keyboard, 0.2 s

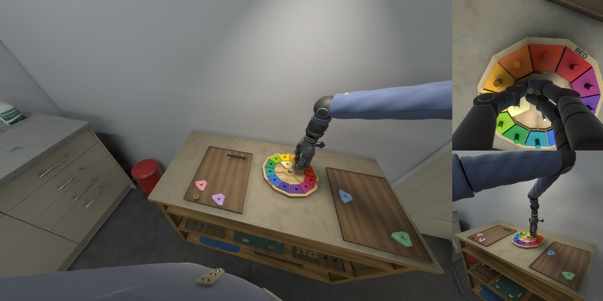R 403 654 552, 0 100 0, -3 0 -100, 0, tips 0 -12 176, 15 10 178, -15 7 177. Base. Camera 710, 0 70 71, 100 0 0

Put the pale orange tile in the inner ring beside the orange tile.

> f3
